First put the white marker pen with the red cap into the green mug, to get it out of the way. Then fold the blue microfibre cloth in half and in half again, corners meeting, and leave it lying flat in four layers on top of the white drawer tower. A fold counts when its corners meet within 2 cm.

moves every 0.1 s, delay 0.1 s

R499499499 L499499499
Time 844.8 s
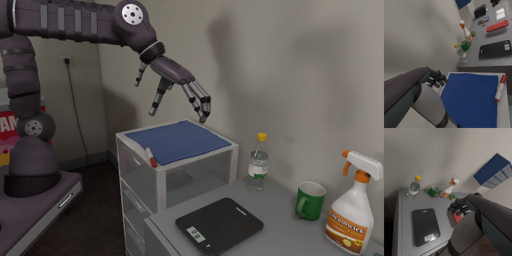C522 R489558421500600500599500484114t515476637i521609641m504609641r487610636l472611618e373507399 L459564524500600500401500516114t515524637i521391641m504391640r487390636l472389618e354503486

hold
Li501500500r500512501l500503502
Li502500500m501500500r501549491l498528508
Li502500500m502500500r502571464l501567494
Li502500500r504560438l505575460
Lr502528451l507546439
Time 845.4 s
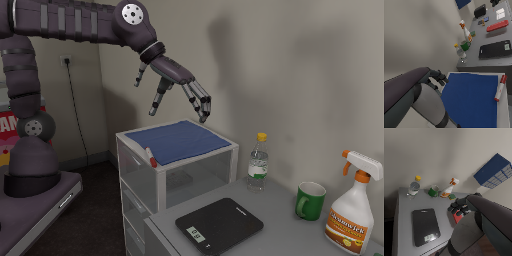C522 R489558421500600500599500484114t515476637i521609641m504609641r487610636l472611618e373507399 L459564524500600500401500516114t515525637i523391641m505391641r489440625l470423626e354503486

Lr502506476l504512456
Lr501501492l502498480
Lr500499494l501498494
R499502499 L499502499r500499495
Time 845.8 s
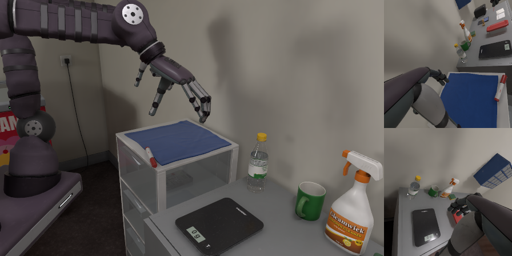C522 R489558421500600500599500484114t515476637i521609641m504609641r487610636l472611618e373507399 L459564524500600500401500516114t515525637i524391641m506391641r491469575l477469566e354503486

R499508499e500509500 L499508499e500509500
R499518499e500518500 L499517499e500518500
R499526499e499525501 L499526499e500525500
R499529499e499526501 L499529499e500526500
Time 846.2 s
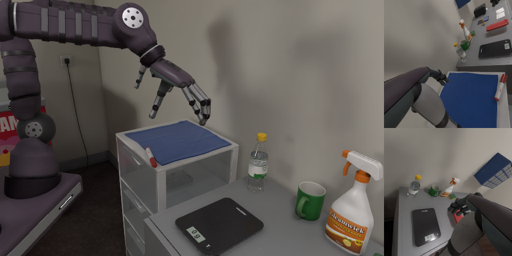C522 R489561421500600500599500484114t515476637i521609641m504609641r487610636l472611618e373509399 L459567524500600500401500516114t515525637i524391641m506391641r491468570l478468563e354506486

R499529499e499526501 L499529499e500525500
R499526499e500525500 L499526499e500525500
R499524499e500525500 L499523499e500525500
R499518499e500525499 L499517499e500525500
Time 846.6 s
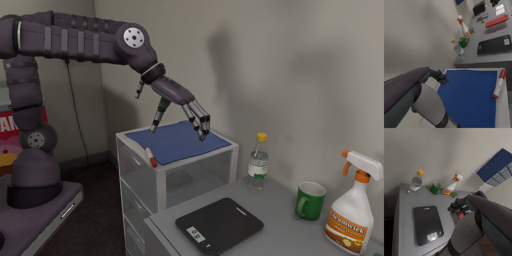C522 R489571421500600500599500484114t515476637i521609641m504609641r487610636l472611618e373518400 L459578524500600500401500516114t515525637i524391641m506391641r491468570l478468563e354515486

Re500518499 L499509499e499518500
R499503499
hold
hold
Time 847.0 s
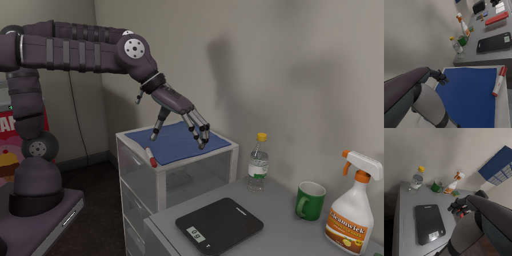C522 R489576421500600500599500484114t515476637i521609641m504609641r487610636l472611618e373525399 L459582524500600500401500516114t515525637i524391641m506391641r491468570l478468563e354522486

hold
L499500499
R498500498 L499500498t500499500
R497501492501499500500 L500502493501498500500t500494502i500503500m500503500r500500499l500500499
R496502484502497500500 L501504487501497500500t500495502i500504500m500505500r499500500l500501500
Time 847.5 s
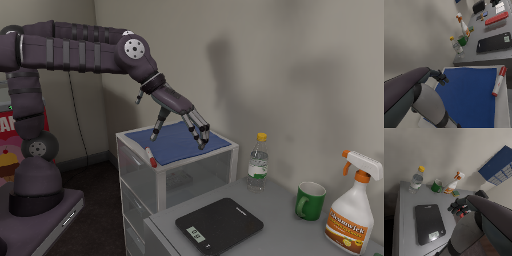C522 R489576421500600500599500484114t515476637i521609641m504609641r487610636l472611618e373525399 L459583523500600500401500516114t515525637i524391641m506391640r491468570l478468563e354521486

R494504470505494500500 L502508476502494500500t500495502i500505500m500505500r499500500
R491507458507491501500 L503511467503491500500t500494501i500510500m500510500r500500501
R488509447508488501500 L504515458505489500500i500505500m500505500
R487511440509487501500 L505517452505487500500t500491500i500509500m500509500
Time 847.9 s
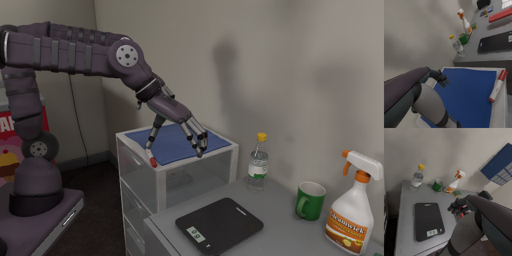C522 R487578411499600506600501492114t515476637i521609641m504609641r487610636l472611618e371522390 L460586515499600502400499508101t515516640i524400641m506400640r491468570l478469563e352521483

R487512438510486501500 L506518449505487500500t500493501i500501500m500501500l500499500
R487512437510486501500 L506519448505486500500t500491502i500506500m500506500r500500497l500499498
R487512437510486501500 L506520448505486500500t500498499i500504500m500505500r500500499l500499500
R487512437509486501500 L506520448505486500500t500494499i500512500m500512500e507497453
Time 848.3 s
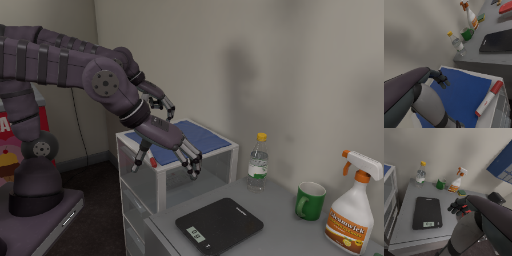C522 R482582390496599517600502509114t515476637i521609641m504609641r487610636l472611618e368518366 L462592498498600508400499491086t515506641i524406641m506405640r491468569l478468562e349520472

R487512437509486501500 L506519449505486500500t500495498i500512500m500512500l500500501e510499450
R487511439509486501500 L506519451505487500500t500490500i500512500m500512500r500500501e512501450
R489510444509487501500 L505518455504488500500t500489500i500512500m500512500e512503455
R490509452508489501500 L505515461503490500500t500490500i500512500m500512500e511504460
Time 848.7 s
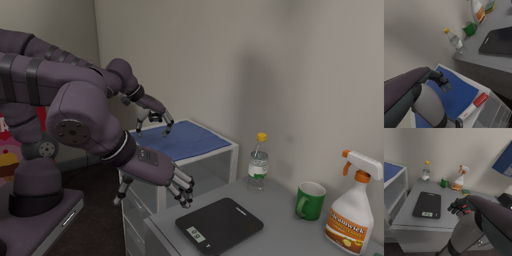C522 R477587369491596526596501526114t515476637i521609641m504609641r487610636l472611618e367520349 L464599481496599514403499475063t515498640i524420641m506420641r491468570l478468563e352519455

R493506465506492501500 L503511471502493500500t500492500i500505500m500505500
R495504478504495500500 L502507481501495500500t500494500i500504500m500504500
R497501490502497500500 L500503490t500503500i500502500
Lt500492499i499510498m500509498r500500498l500500498
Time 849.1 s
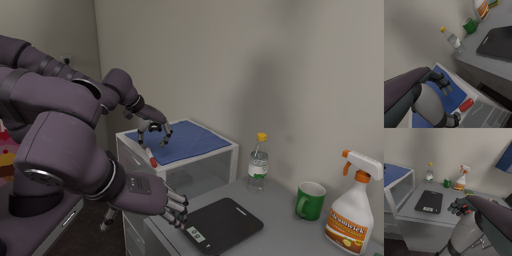C522 R475589357488594532594499535114t515476637i521609641m504609641r487610636l472611618e370521346 L465603471494598517406500466044t515488640i524429641m506429641r491468570l478468563e355521443

Lt500499500i500501500m501501500r500501500l500501500
Lr500500501
Lt499500500m500496501r500500501l500500501
hold
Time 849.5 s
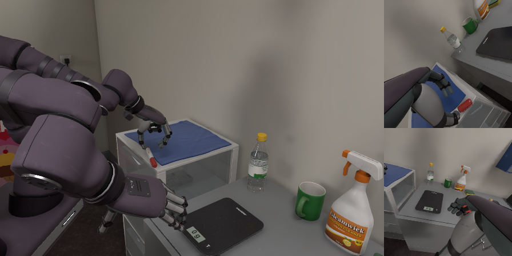C522 R475589356488594533593499536114t515476637i521609641m504609641r487610636l472611618e371521346 L465603470494598516406500466040t515487640i524431641m507431640r491468570l478469562e355521442

Lt500499500
R498499500
L498499502
R498499501
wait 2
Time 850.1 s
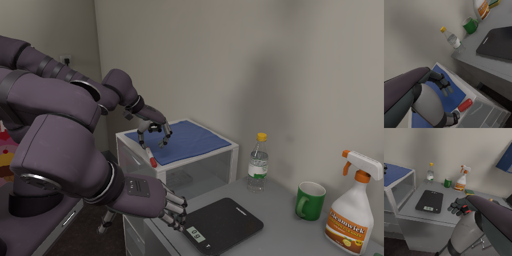C522 R474589356488594533593500536114t515476637i521609641m504609641r487610636l472611618e371521345 L465603471494598516406500466040t515486640i524431641m506430641r491468570l478468563e355521443

hold
L499508500t500499500i500501500
L499518500t500495499i500503499m500502499r500500499l500500499
L499527501t500497500i500503500m500503500r500499500l499500500
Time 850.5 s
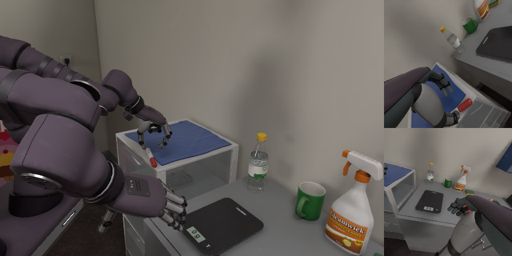C522 R474589357488594533593500536114t515476637i521609641m504609641r487610636l472611618e371521345 L465605470494598516406500466039t515485640i524431641m506430641r491468570l478468563e355521442

L498529502t500496499i500502499m500502499r500500499
L498527501t500500501i500500501m500501500r500500501l500500501
L499524501
L499521500
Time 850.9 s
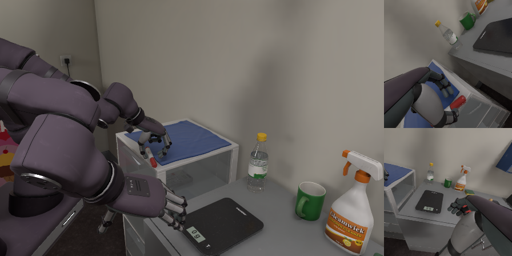C522 R474589357488594533593500536114t515476637i521609641m504609641r487610636l472611618e371521345 L464615471494598516406500466033t515482640i524433641m506433640r491468570l478468563e360521438

L499517501
L499511501t500500499
L499505501
hold
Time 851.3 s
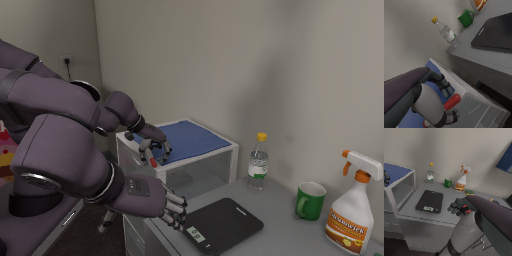C522 R474589357488594533593499536114t515476637i521609641m504609641r487610636l472611618e371521345 L465620471494598517406500466034t515482640i524434641m506433640r491468570l478468563e363522435

Lt500496500i500504500m500504501
hold
Lm500504500
Lt500497500i500502500r500500499l500500499
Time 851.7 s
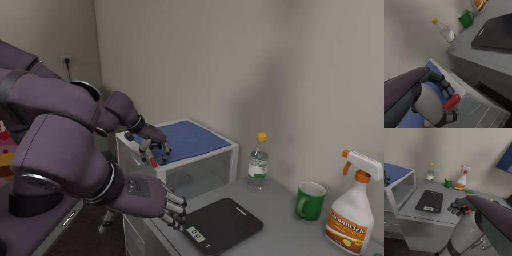C522 R474589357488594533593500536114t515476637i521609641m504609641r487610636l472611618e371521345 L465620471495599516406501466027t515479639i523437640m506436641r491468570l478468563e363522434

L499501501t500497500i500504500m500505499
Lt500496500m500505500
Lt500496500i500504500
Lt500496500i500503500m500503500r500500501l500500501
Li500501500r500500499l500501500
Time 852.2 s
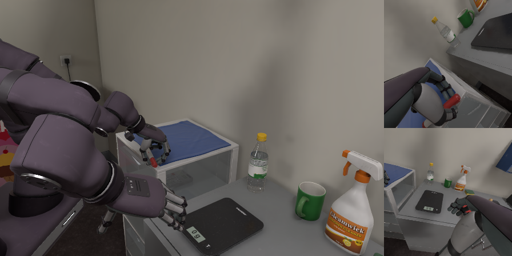C522 R474589357488594533593500536114t515476637i521609641m504609641r487610636l472611618e371521345 L465620471495598516406501466018t515475640i523441640m506442640r491468570l478468562e364522434

Lt500491498i500504499m500504498r500499497l500500497
Lt501486496i499506498m500507497r500500496
Lr500500496l500500497
L499501501r500499496l500499497
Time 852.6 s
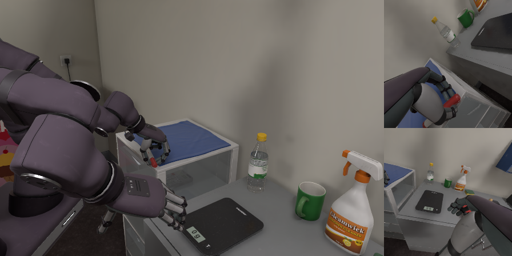C522 R474589357488594533593500536114t515476637i521609641m504609641r487610636l472611618e371521345 L465620471494598516406500466015t515473639i523443640m506443640r491467567l478468560e364522434

Lr500499497l500499497
L499499501r500499497l500499497
L499492501r500499497l500499497
L499482501
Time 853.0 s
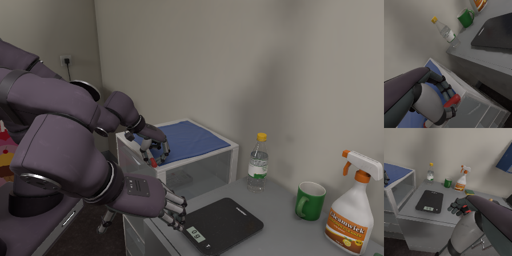C522 R474589357488594533593499536114t515476637i521609641m504609641r487610636l472611618e371521345 L465620471494598516406500466013t515472639i523444639m506444640r491466563l478467556e364522434

L503471500r500499497l500499497
L508464499
L517460498r500499498l499499498
L523459497
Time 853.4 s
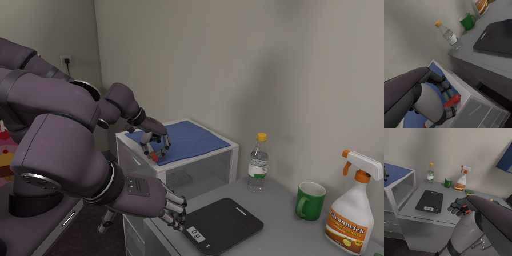C522 R474589357488594533593500536114t515476637i521609641m504609641r487610636l472611618e371521345 L466612471494599516406500466013t516472639i523443640m506444640r491465559l478466553e360521439

L522465497
L517474498
L509485499
hold
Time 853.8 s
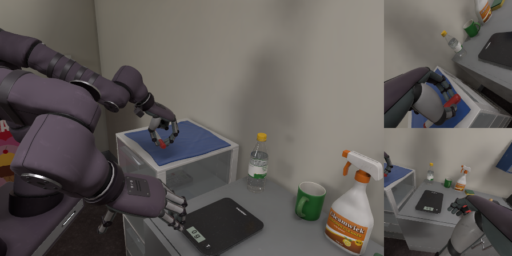C522 R474589357488594533593500536114t515476637i521609641m504609641r487610636l472611618e371521345 L474600469494598516406500466013t516472639i523443640m506444640r491464558l477465552e363519444

hold
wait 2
L500499501
L501497500500499500500
L503495500499499499500e502498509
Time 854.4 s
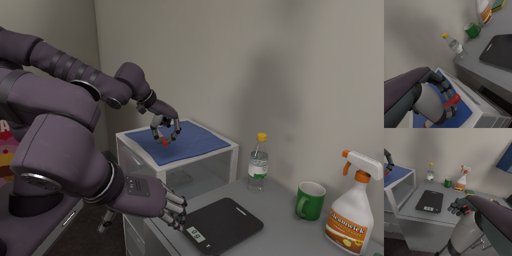C522 R474589357488594533593500536114t515476637i521609641m504609641r487610636l472611618e371521345 L475598469494598516406500466013t516472639i523443640m506444640r491464558l477465552e364519445

L504493500497498499500e502497515
L506492500496497498500e503496522
L509490500495497498500e505496526
L512488499494496497500e507496531
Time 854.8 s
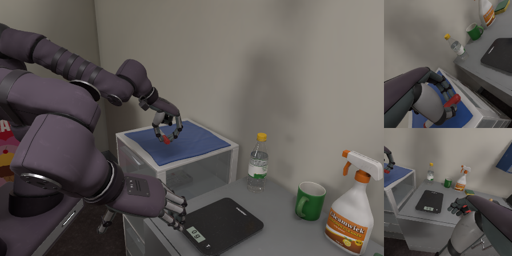C522 R474589357488594533593500536114t515476637i521609641m504609641r487610636l472611618e371521345 L477596469495599513407500463013t516472639i523443640m506444640r491464558l477465552e364518449

L514486499493495497500e508497536
L517484499492494496500e510498540
L520483501490494495500e513500544
L524482501488492494500e516501547
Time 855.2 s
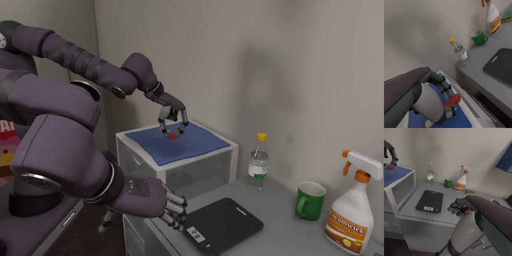C522 R474589357488594533593500536114t515476637i521609641m504609641r487610636l472611618e371521345 L483591468498600504409500458013t516472639i523443640m506444640r491464558l477465552e367517461

L529480501486490492500e520504549
L537479501484487490500e525507549
L546479501481485487500e530511547
L551482500480483485500
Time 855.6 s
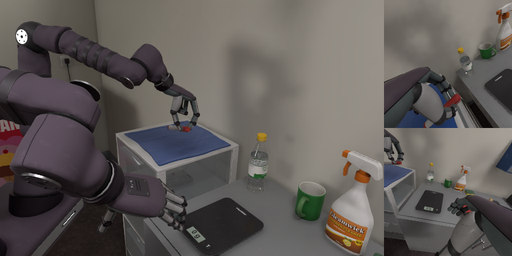C522 R474589357488594533593499536114t515476637i521609641m504609641r487610636l472611618e371521345 L494584467509599487416500446013t516472639i523443640m506444640r491464558l477465552e374518478

L551485498480483484500
L548489496482484484500
L545492494484486484500
L543495491486487485500
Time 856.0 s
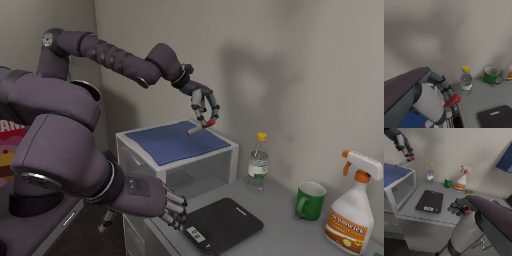C522 R474589357488594533593499536114t515476637i521609641m504609641r487610636l472611618e371521345 L514579465530590469428500431013t516472639i523443640m506444640r491464558l477465552e385523492

L541498490488487485500e537523529
L540500488489487485500e540526527
L539501485489488485500e542529524
L537502482490489485500e544531518
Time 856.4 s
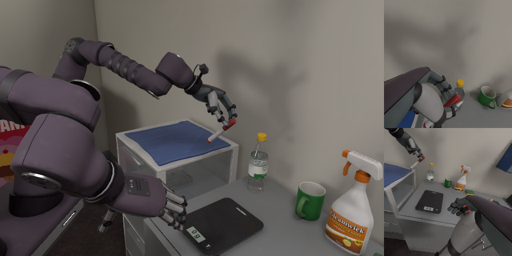C522 R474589357488594533593499536114t515476637i521609641m504609641r487610636l472611618e371521345 L529578461550578462440500420013t516472639i523443640m506444640r491464558l477465552e398531502

L535504480491490486500e544532512
L533505478492490487500e543531506
L530506477493492488500e542530501
L526507477494493488500e539528497
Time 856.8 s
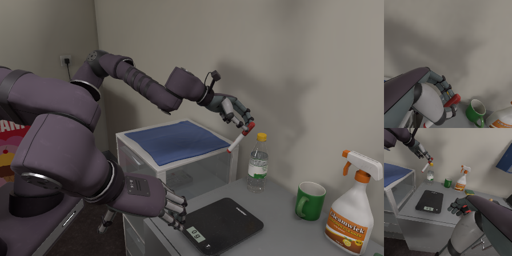C522 R474589357488594532593500536114t515476637i521609641m504609641r487610636l472611618e370521345 L543579454566565462450500413013t516472639i523443640m506444640r491464558l477465552e414542506

L522507477495494489500e535526494
L519507477496495491500e532524492
L516506478496496492500
L513506481497497494500
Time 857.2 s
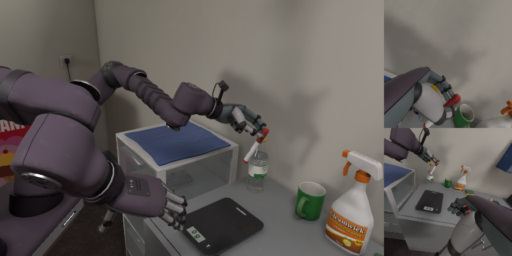C522 R474589357488594532593500536114t515476637i521609641m504609641r487610636l472611618e370521345 L552581446575554463456500410013t516472639i523443640m506444640r491464558l477465552e426551505

L509505485498497495500
L506503488499498496500
L503501493
hold
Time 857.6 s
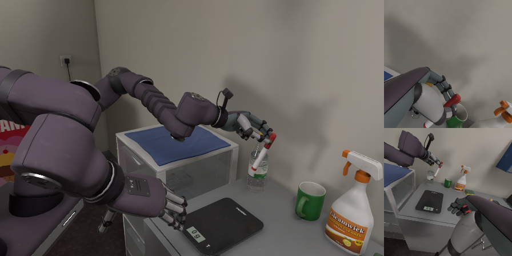C522 R474589357488594533593500536114t515476637i521609641m504609641r487610636l472611618e370521345 L555583441580549464459500409012t516472639i523443640m506444640r491464558l477465552e433555501

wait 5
L499499499
hold
hold
hold
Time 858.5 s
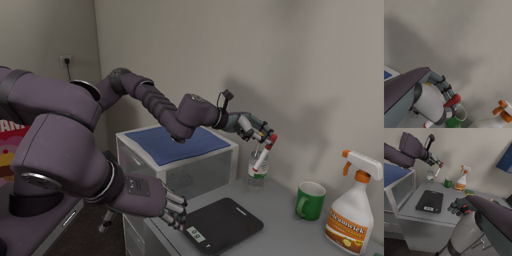C522 R474589357488594533593500536114t515476637i521609641m504609641r487610636l472611618e370521345 L556583440580549465459500409012t516472639i523443640m506444640r491464558l477465552e433556501

L506499499
L515500497
L530502495499500500500
L542504493
L551505491e533532468
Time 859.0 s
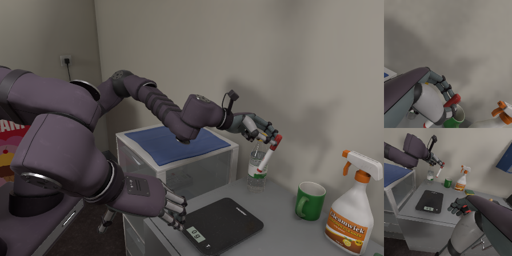C522 R474589357488594533593500536114t515476637i521609641m504609641r487610636l472611618e370521345 L561583439580549464459500409012t516472639i523443640m506444640r491464558l477465552e437558498

L555505491e534535461
L556506491
L555505491
L547505492
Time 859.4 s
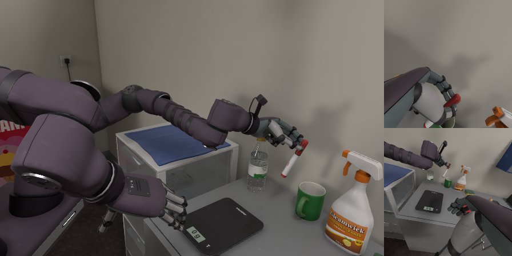C522 R475589357488594533593499536114t515476637i521609641m504609641r487610636l472611618e370521345 L580585436579549464459499409012t516472639i523443640m506444640r491464558l477465552e448569485

L538504494
L532503495
L524508496
L515516497
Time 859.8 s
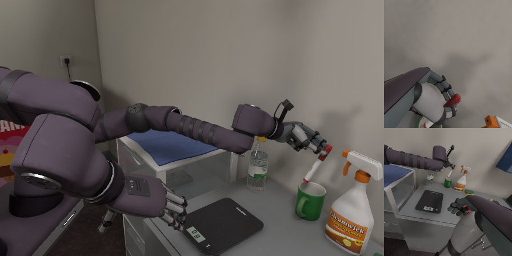C522 R474589357488594533593499536114t515476637i521609641m504609641r487610636l472611618e370521345 L595587433579549464459499409012t516471639i523443640m506444640r491464558l477465552e455580466

L506524500
L500528502
L496531502
L494531502
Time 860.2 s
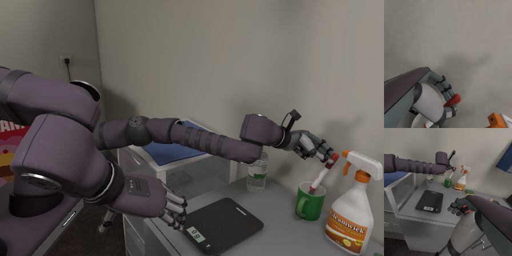C522 R474589357488594533593499536114t515476637i521609641m504609641r487610636l472611618e370521345 L599595432580549464459500409012t516471639i523443640m506444640r491464558l477465552e457586459

L494531502
L494531502
L494529502
L495525502t500490498r500499499l500499500
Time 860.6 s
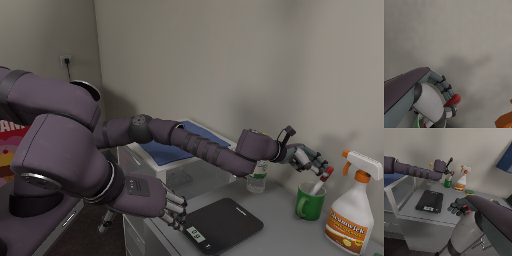C522 R474589357488594533593500536114t515476637i521609641m504609641r487610636l472611618e370521345 L598606433580548464459500409012t516471639i523443640m506444640r491464558l477465552e457588467

L496517502t500495499i500503499m500502499
Lt500501500i500499500m500499500r500501500l500501500
L498502500t500502500i500497500m500498500r500501501l500501500
Lm500498500
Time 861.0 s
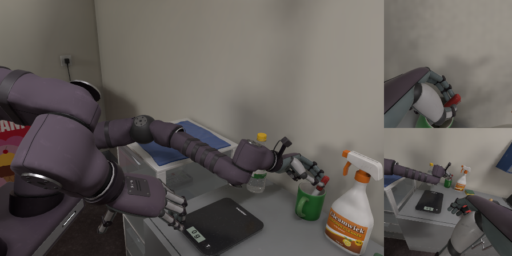C522 R474589357488594533593500536114t515476637i521609641m504609641r487610636l472611618e370521345 L597613433580548464459500409014t515472639i523443640m506444640r491464557l477465552e457589470

hold
Lt500502500i500500501m500498500r500501504l501501503
Lt500508500i500494500m500492500r500502506l501502505
Li500494501r500503508l501503507
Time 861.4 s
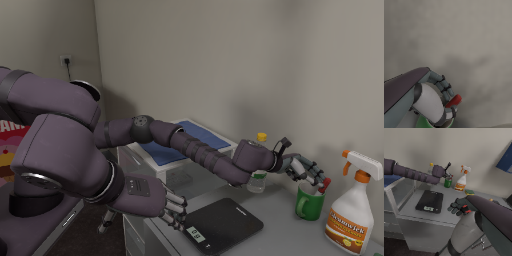C522 R474589357488594533593500536114t515476637i521609641m504609641r487610636l472611618e370521345 L597613433580548464459500409018t515474639i523440640m506442640r491465559l477466552e457589471

Lt500506500r500501507l500501506
Lm500499501r500501505l500500505
L497493501t500502501i501498500m500498501l500500503
L495485502m500499501l500500502
